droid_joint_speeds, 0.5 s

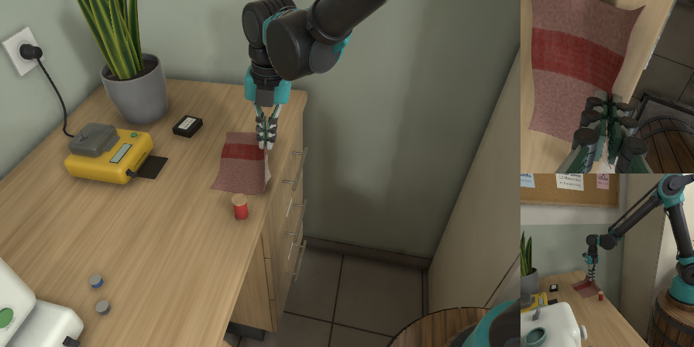R joints 43 24 133 4 87 41, 651 -421 822, 9 1 -100, -99 -12 -9, 2. Camera 446 193 1343, 25 -68 -69, -96 -28 -7

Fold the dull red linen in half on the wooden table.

[-0.25, 0.25, -0.18, -0.45, 0.46, 0.22, 1.00]
